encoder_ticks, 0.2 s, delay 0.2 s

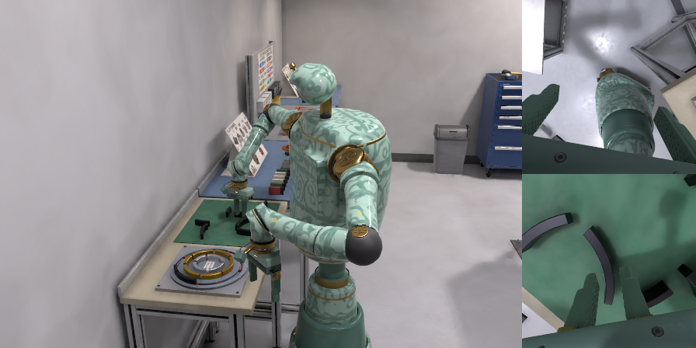R joints 59 93 -100 123 79 -62 16, 240 -434 914, 1 -1 -100, 65 -76 1, 25. L joints 56 69 -65 129 108 -109 108, 336 297 1024, 0 0 -100, 27 -96 0, 110. Torso joints 436. Base. Camera 634 1437 1804, -24 -91 -35, -96 26 -3
2717,3101,912,3451,2952,1337,2234,25,2681,2831,1305,3513,3279,808,3276,110,436,0,0,2048

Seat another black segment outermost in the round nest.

2681,3051,888,3395,2898,1401,2229,25,2681,2832,1305,3514,3279,808,3276,110,436,0,0,2048
